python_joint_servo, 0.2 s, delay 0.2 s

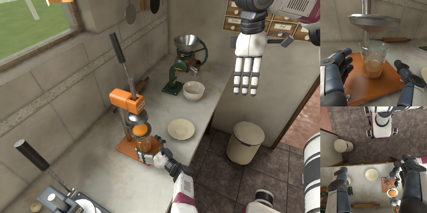R joints 170 19 58 71 -25 -115 -44, 467 -142 460, -22 0 -98, 0 100 0, 126, tips 0 -75 145, 23 74 147, 0 74 147, -23 74 147. L joints 107 16 53 87 -20 57 42, 797 9 64, 94 -32 -7, -32 -95 0, 102, tips 0 60 145, 23 -59 146, 0 -59 146, -23 -59 146. Torso joints 127. Camera 472 408 804, 37 -62 -69, -88 -48 -5
right.servo_j([2.960, 0.338, 1.004, 1.243, -0.429, -2.008, -0.772])
right.gripper.move(0.126)
right.move_thumb(0.000, -0.075, 0.145)
right.move_index(0.023, 0.074, 0.147)
right.move_middle(0.000, 0.074, 0.147)
right.move_ring(-0.023, 0.074, 0.147)
left.servo_j([1.861, 0.279, 0.930, 1.510, -0.340, 0.989, 0.726])
left.gripper.move(0.102)
left.move_thumb(0.000, 0.060, 0.145)
left.move_index(0.023, -0.059, 0.146)
left.move_middle(0.000, -0.059, 0.146)
left.move_ring(-0.023, -0.059, 0.146)
torso.move(0.127)

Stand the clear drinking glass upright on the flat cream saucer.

left.servo_j([1.844, 0.239, 0.938, 1.407, -0.339, 0.929, 0.745])
left.move_thumb(0.000, 0.061, 0.145)
left.move_middle(0.000, -0.058, 0.146)
